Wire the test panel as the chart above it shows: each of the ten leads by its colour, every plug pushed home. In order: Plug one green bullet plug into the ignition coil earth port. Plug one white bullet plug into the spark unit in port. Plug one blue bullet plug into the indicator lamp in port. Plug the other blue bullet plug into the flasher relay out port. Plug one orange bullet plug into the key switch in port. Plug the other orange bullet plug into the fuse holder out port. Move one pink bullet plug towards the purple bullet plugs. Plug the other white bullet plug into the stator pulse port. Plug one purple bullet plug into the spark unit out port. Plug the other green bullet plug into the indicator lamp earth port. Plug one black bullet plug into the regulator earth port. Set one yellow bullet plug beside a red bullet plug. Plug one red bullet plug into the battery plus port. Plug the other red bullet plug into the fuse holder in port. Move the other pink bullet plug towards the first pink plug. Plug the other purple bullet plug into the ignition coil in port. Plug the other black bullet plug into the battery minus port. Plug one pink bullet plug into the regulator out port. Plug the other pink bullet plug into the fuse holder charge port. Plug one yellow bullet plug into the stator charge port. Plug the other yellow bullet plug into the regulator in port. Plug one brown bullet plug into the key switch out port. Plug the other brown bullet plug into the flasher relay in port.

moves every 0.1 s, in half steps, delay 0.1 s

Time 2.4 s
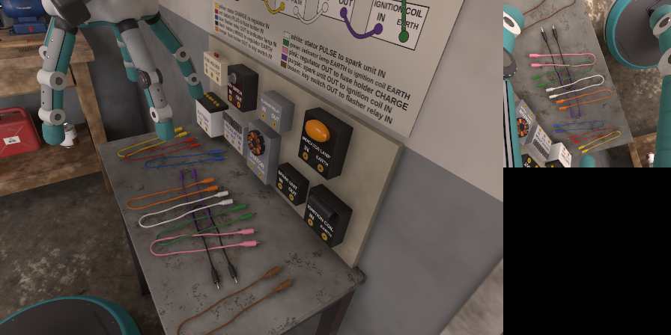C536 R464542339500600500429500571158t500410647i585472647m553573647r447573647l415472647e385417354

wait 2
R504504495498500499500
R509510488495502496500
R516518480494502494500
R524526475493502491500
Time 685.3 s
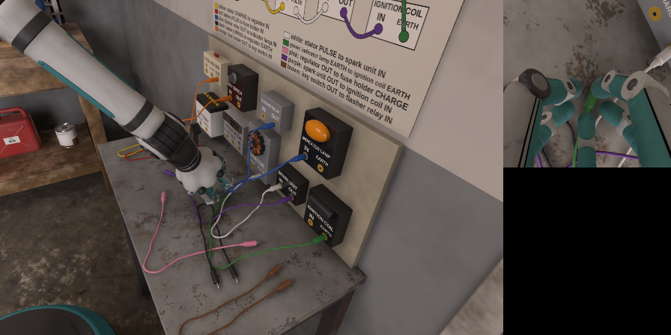C536 R485627402531583546565517426025t500479646i519494646m512517646r488516646l480494646e392506358

R505506498489492507500
R506506496492492505500
R507506498494494504500
R508502496495496502500
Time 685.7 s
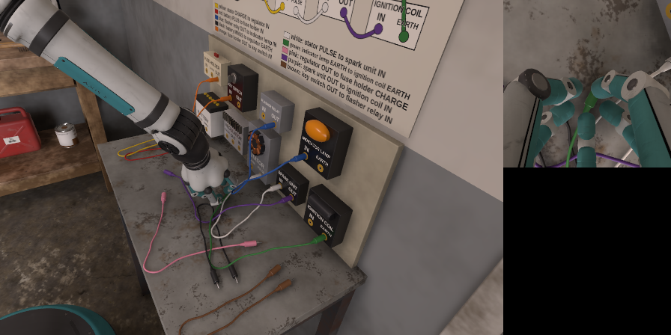C536 R486629402523588541569515429025t500479646i519494646m512517646r488516646l480494646e395508359

R508500495
R509498493497498501500
R509500493
R508502496
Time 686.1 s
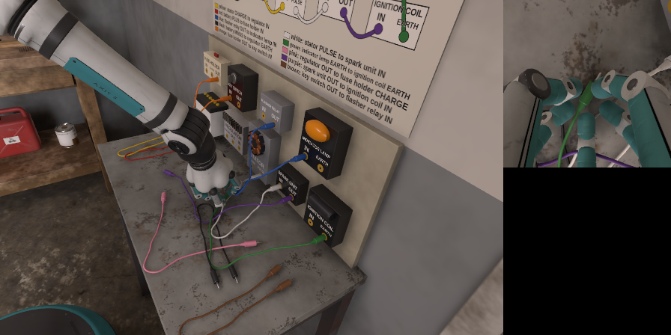C536 R488630401521590539570514430025t500479646i519494646m512517646r488516646l480494646e397509360

R503506499
R498508499
R497510501
R497510501
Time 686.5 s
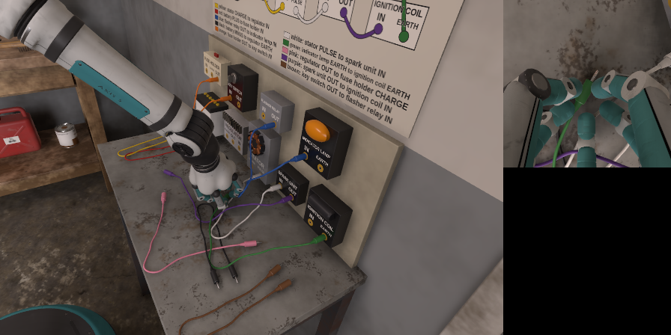C536 R489631400521590539570514430025t500479646i519494646m512517646r488516646l480494646e399510360

R498508499
R499506502t500504500i497501500m498497500r502498500l503501500
R500504506503500499500t500502499i498501499m498498499r502498499l502501499
R499500508505498498500t500500501i501500500m500500501r500501500l500500501
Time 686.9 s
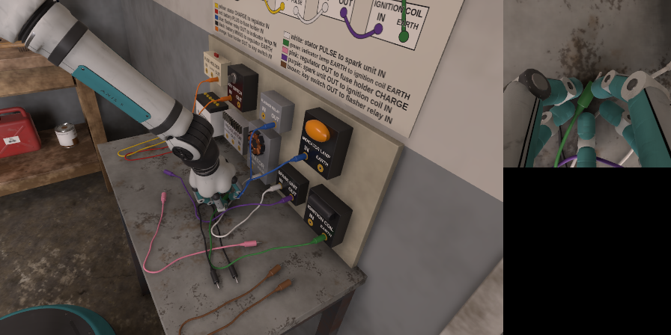C536 R489633401521590539570514430024t500480646i519494646m512516646r488516646l481494646e400511360

R499500508505498498500t500502500i498500500m499499500r501499500l502501500
R499498508506500496500t500502499i498501499m499498499r502498499l502501499
R498498510506500496500t500506497i492502497m495493496r505493497l508503496
R497498509508500496500t500508496i488504494m493490494r507490494l512504494
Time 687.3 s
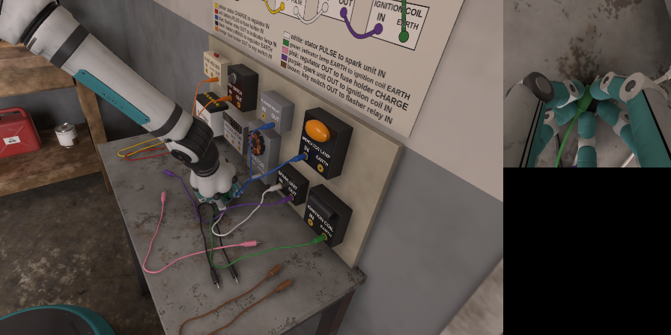C536 R489634403522588542571515431020t500483646i517494646m510514646r489515646l483494646e400512360

R497498508510500495500i490503495l510503495
R499498504512500496500i494502497
R499498502515500495500r503493496
R499498502515500495500
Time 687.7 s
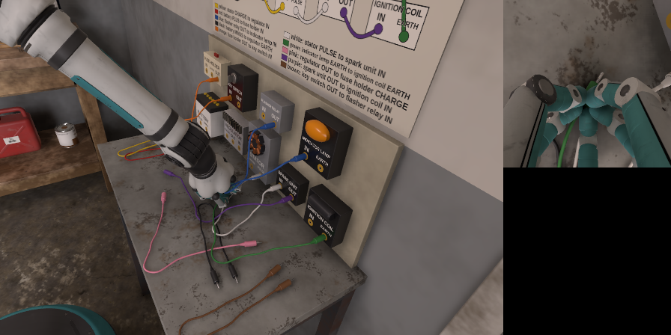C536 R489634405525584548572517432008t500488644i510496643m506508643r494511644l489495644e400512360

R499498502515500495500
R497500501513500494500t500501500i497501499m499498499r502495498l504503498
R498502499513500494500t500497501i503499501m502503501r498500500l498501500
R500500500510502495500t500492502i509498503m505507503r495505502l492500502
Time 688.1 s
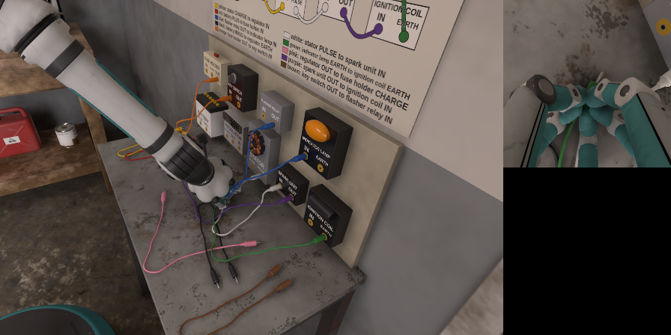C536 R489634406528578556572521434008t500488644i510496643m506508643r493511644l489494644e401512358

R500500500508502496500t500492502i509497503m506508503r494506502l491499502
R498502499503500497500r494507503l492499503
R499504497r494506503l496499501
R499506497r494507504l497499502
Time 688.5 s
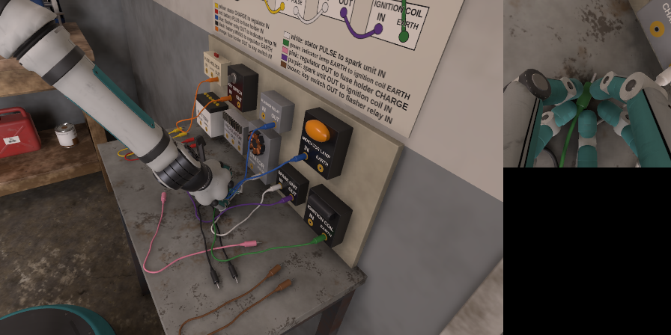C536 R489634406531573560573523435021t500479646i518494646m511516646r491513644l483494645e402513357

R499508497m501501501r493508504l496499502
Ri501500500
R500506500502500501500r492509504l494499503
Rr491510504l493499503
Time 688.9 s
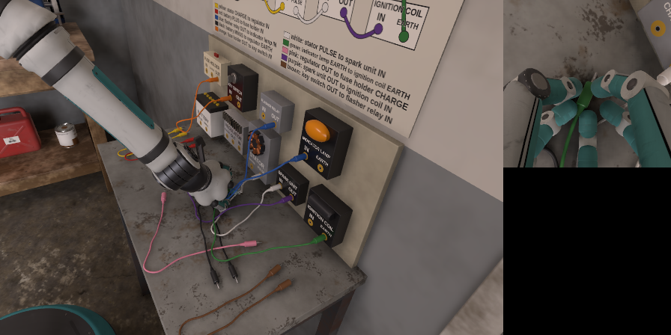C536 R489634406531573560573522435023t500479646i520493646m512517646r491514645l484494645e402513357

Rr490510505l492499503
Rr490511505l492499503
Rm499499500r493507504l494499503
R499510497t500504500i496501500m497496500r499501502l501501502
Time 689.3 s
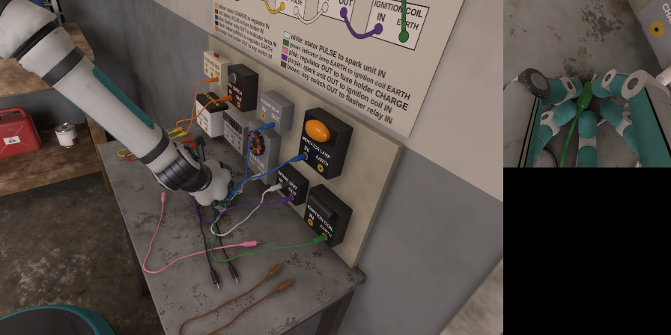C536 R489634406531573561573523435024t500479646i520493646m512517647r490514645l483494645e402513357

Rt500508500i493503500r500499502l505502502
Rt500504500i496502500m497496500r500499502l502502501
R499508502t500505500i495502500m497496500r500498502l503503501
Rr499499501l499502500
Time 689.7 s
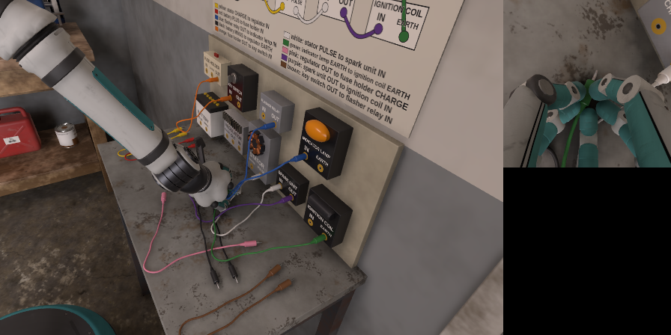C536 R489634405531573561573523435015t500485646i515495647m510513647r493512645l488494646e402513357

Rt500504498i495502497m497496497r500497498l504503498
Rt500507496i490503494m493491494r503492495l509505495
R499504502t500509495i488504493m492490492r504490494l512506493
Ri490503495
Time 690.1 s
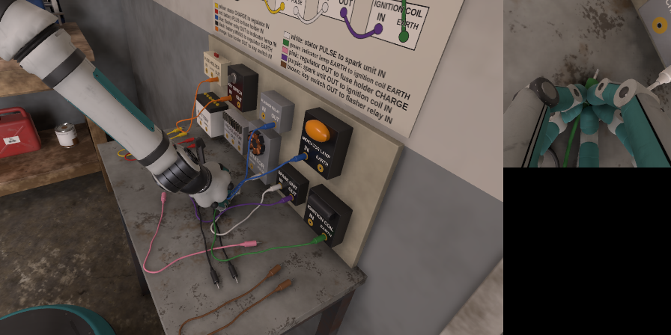C536 R489635405531573561573523435008t500488646i511497645m508510646r496510645l490495646e403513357

Rm493492494
Rt500505497i494502496m494493495r502493496l509505495
Rt500506497i493502496r503492496
Rm493492495r503491496l510505494
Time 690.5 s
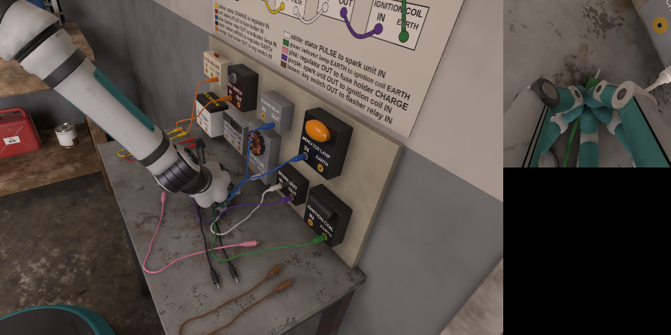C536 R490635405531573561573523435007t500489645i509497644m507509645r496510644l490495646e403513357

Rt500507496i492503495m493492494r503491495
Rt500507496l511505493
hold
hold
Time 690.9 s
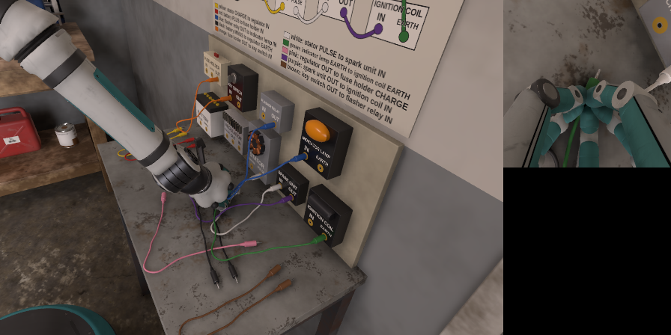C536 R490635405531573561573523435006t500489645i509497644m507509645r496510645l490495646e403513357

hold
Rr503491495
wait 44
R497500501
R497498501
R497498501
R497496501
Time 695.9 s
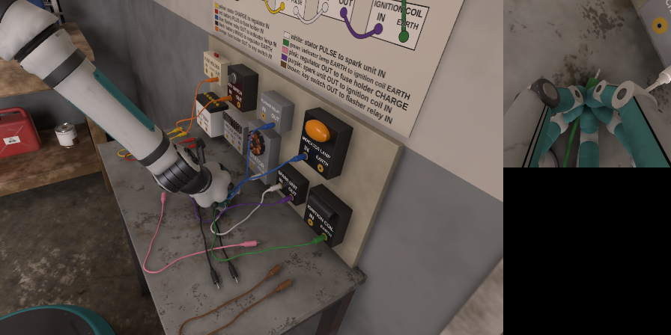C536 R489635405531573561573523435006t500489645i509497644m507509645r496510645l490495646e403513357

R497494501t500500501i502500502m499500501r496502502l500502501
R498492499t500503501i499500502m498498501l503503501
R498490499
R496490499t500506499i496501500m496495499l507503501
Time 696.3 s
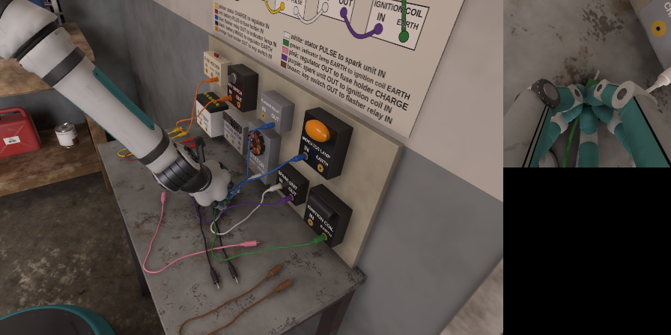C536 R489634406531573561573523435010t500488647i511497646m508510647r494512646l489495648e402513357

R496490501t500507499i494502502m495493501r499499500l509503500
R497488501t500508499i493502502m495493501l510503499
R497488501t500509498i491503499m494491498
R496490499t500511498i490503497m494490496
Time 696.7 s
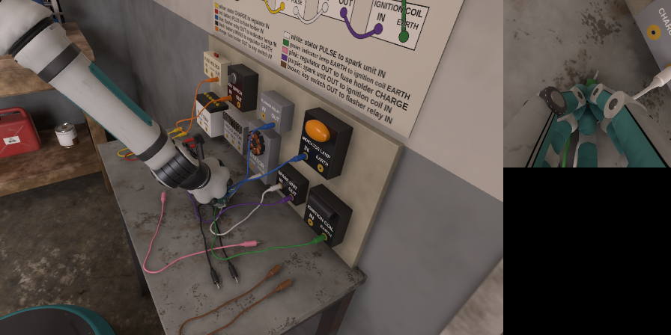C536 R489632406531573561573523435009t500489649i509497651m505510652r491513647l491499651e401512357

R496494499t500510495i489503495m494489494r503494497l510501495
Rt500513492i483504492m491484492r507490495l516503493
Rt500516490i479506489m489481489r510486492l520504489
hold
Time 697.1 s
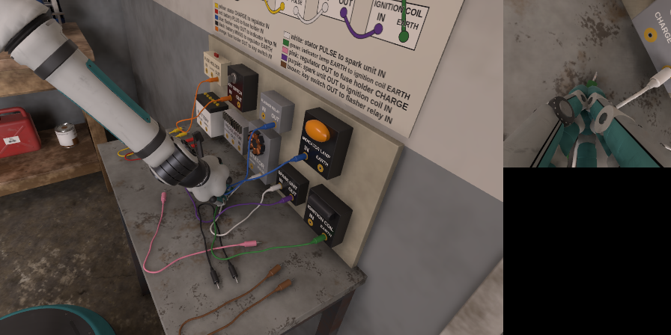C536 R489631406531573561573523435006t500491650i508499651m502508651r491512647l493500650e400511357

Rt500511493i486503493m494486493r507491494l514502493
Rr506492495l513502494
Ri485504493r507492494l514503493
R500498500497500501500t500509494i488504494m495489494r506493495l512502494
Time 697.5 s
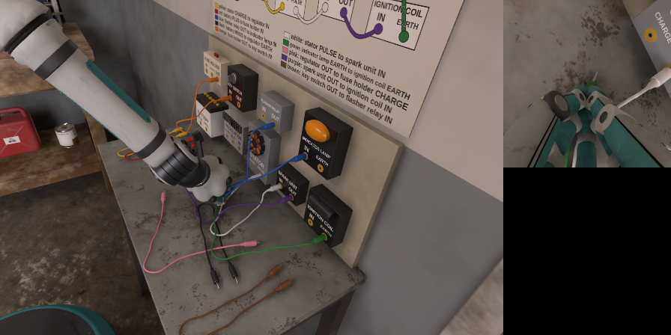C536 R489631406531573561573523435005t500490649i508498651m502507651r491511647l493499651e400511357

R500496500495500502500t500501496i498500497m501497497r502499497l502499497
R502494501490498503500t500491498i511496499m509508499r498504499l489495499
R502494501488498504500t500489499i515495498m511512499r497506500l485494499
R501494503485498505500t500493498i512497497m510510498l489496497
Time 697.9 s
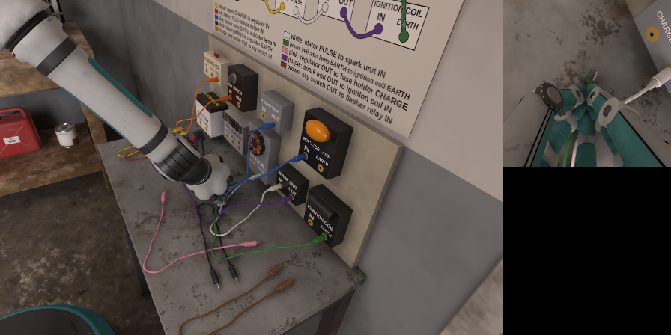C536 R489631406529576558573522435009t500487648i510496651m504508650r491512646l491498649e400511358

R501494503485498505500t500497499i505499497m504505497
R501494503485500505500i501500498m501501498r499501500
R501494503487500506500
R502494501490500505500
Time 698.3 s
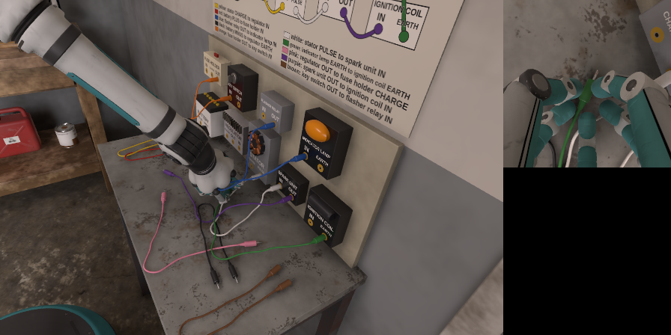C536 R489630406525583550573518433025t500480646i519494647m512516647r488517647l481494647e399510360

R500496500492500504500
R500498500496500501500
R498498499
hold
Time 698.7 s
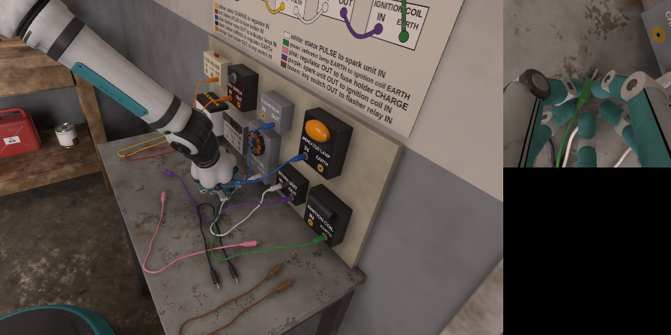C536 R490629407523586545572515432025t500479646i519494646m512516647r488517647l481494647e399510361

hold
hold
R502500501497496501500
R506500502495490502500
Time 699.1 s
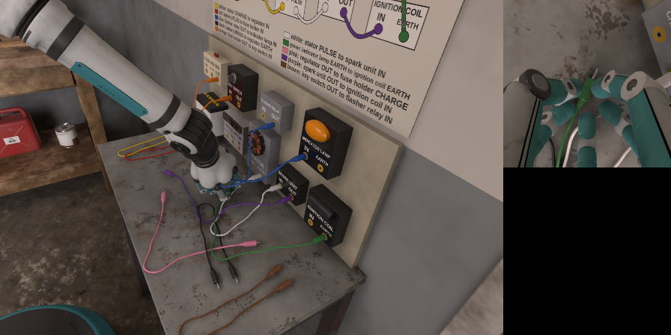C536 R490629407523587544572515433025t500479646i519494646m512516647r488517647l481494647e398510361

R508502503494488504500
R504506501
R499510502
R497508501
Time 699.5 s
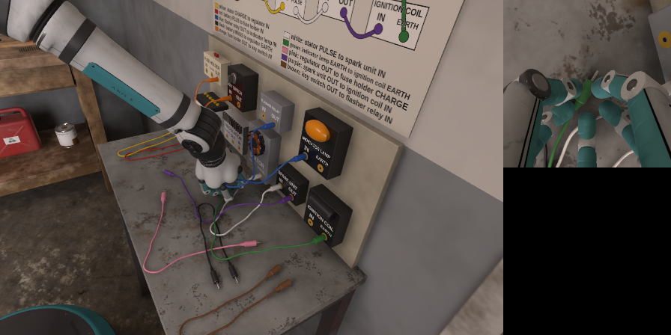C536 R491631407519588543576515437025t500479646i519494646m512516647r488517647l481494647e401512362

R498508499
R499508497
R498508499t500503500i498501500m498498500r502498500l502501500
R497506503501498498500t500501499i498501499m498498499r502498499l502501499
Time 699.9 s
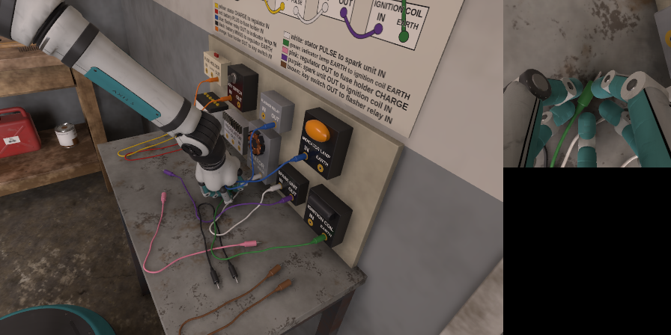C536 R491633407519588543576515437025t500480646i519494646m512516647r488517647l481494647e402513362

R497502508503498499500t500505498i493502497m496494497r504494497l507502497
R497498509505496498500t500502500i498500500m499498500r501498500l502500500
R495498509505496498500t500501500i499500499m499499499r501499499l501500499
R493498508505496498500t500503499i496501498m497496498r503496498l505502498
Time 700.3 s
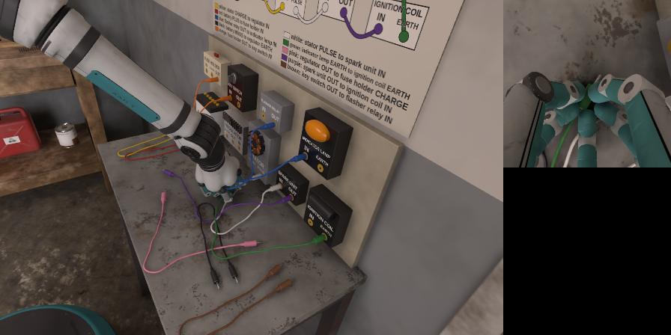C536 R490634409519587545578515439016t500483646i515495645m509513646r491513646l485495645e402514362

R495496509505496498500t500504498i494502497m496494497r504494497l506502497
R495496509505496498500t500504498i494502497m496494497r504494497l506502497
R493498508509496499500t500503498i495502498m497495497r503494497l506503497
R494498506511498498500t500504498i494502497m496495497r504493496l507504496
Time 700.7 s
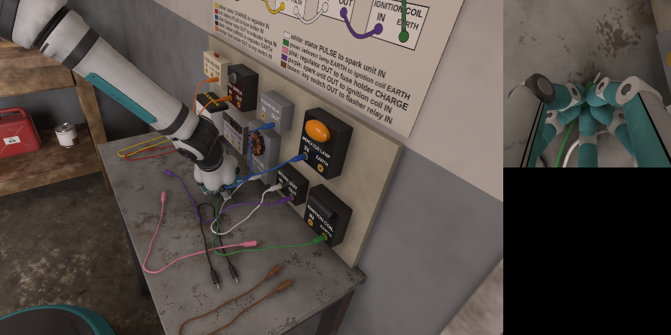C536 R489633411519585549580516442009t500486644i511496643m506509644r493511644l488494644e402514362

R494500504514498497500
R494498504516498497500m496495497
R496498505516498497500i496502498m497496497l505504497
R497500501514498497500t500499500i501501500m500500499r500497498l500503499
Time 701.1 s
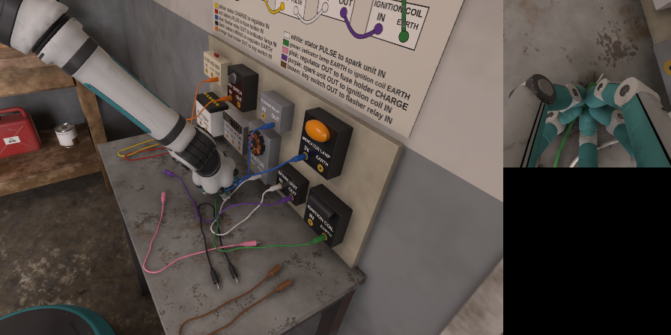C536 R489633413520579558581521445008t500487644i510496643m506508643r494511645l489494644e403514361

R498502499510500495500t500494502i507498503m505506502r496503501l494500502
R499502497508500496500t500492503i510497504m506509503r494506502l491499503
R499502497505500498500i508498503r495506502l492499503
R498502499
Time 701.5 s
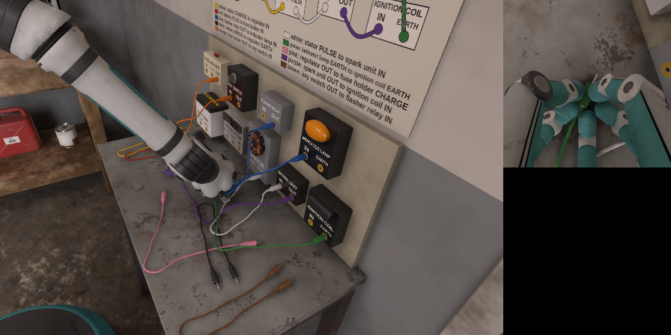C536 R489634413521574564582522447020t500481646i517494646m510514645r490514645l483494646e405515360

R498504499
R498506499r497503502
Rr496504502l495499502
R497506501l494500502
Rr495505503l493500502
Rr494506504l492500503
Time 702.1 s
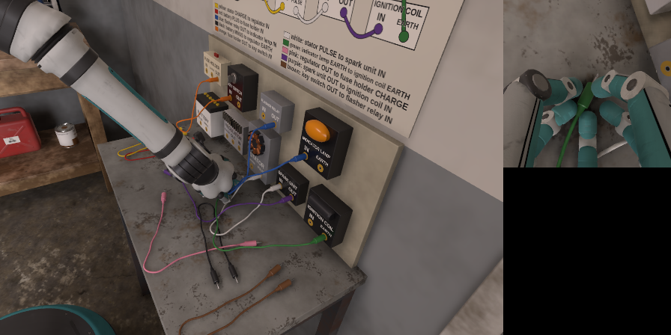C536 R489634413522573564582522447024t500479647i520494647m512517646r490515645l483493645e405515360

hold
Rt500503500i497501500m499498500r497502503l497501502
R498508499t500506500i495502500m497495500r500499502l501501502
R498510499i495502500m498496501r501498502
R499510502502500501500t500506500i495502500m497496500r500498501l502502501
Rt500505500i495502500m497495500r500497502l502503502
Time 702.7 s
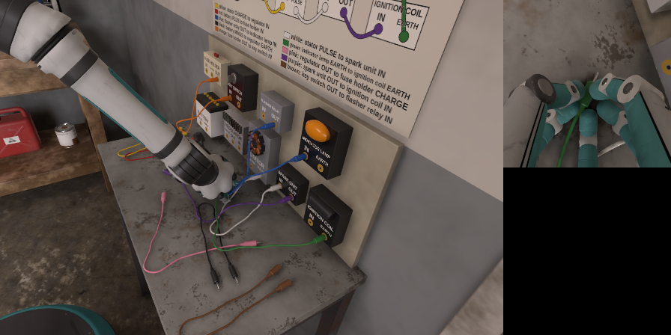C536 R489634413522574564582522447016t500484647i516495647m510514647r493512645l487493645e405515360

Rt500503499i496501498m497497498r499499500l500503500
Rt500506496i491502495m494492495r502494497l505504497
Rt500502499i499500500m498498499r498499501l500503501
Ri500500501r498498502
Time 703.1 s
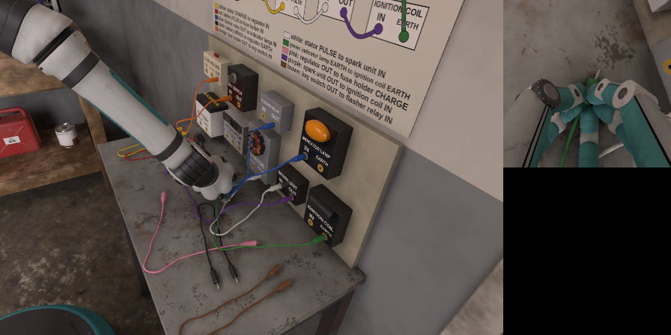C536 R489635413522573565582523447009t500487647i511496646m508510646r495510645l490494645e406516360

Rr497498502l499504502
R497504501
Rt500504499i497501499m497497499r499497500l501504500
R497502501t500507499i495502499m495495499r501494500l505504500
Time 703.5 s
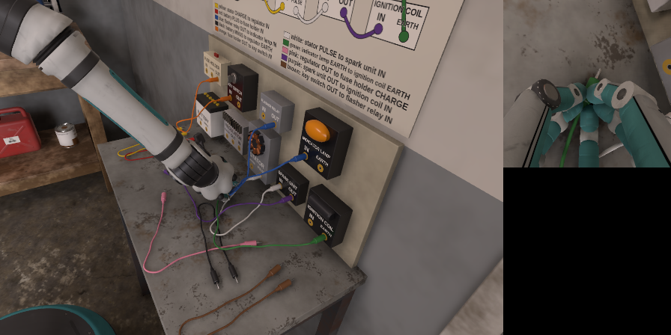C536 R489635413522573565582523447010t500487648i511496647m509511647r495510647l490494647e405516360

Ri495502500r501494501l505504501
R497500503t500508498i494502501m494493500r502492501l507505501
R497498503t500510498i492503501m493492500r504491499l509505499
R499498504t500511498i490503499m492490498r504490498
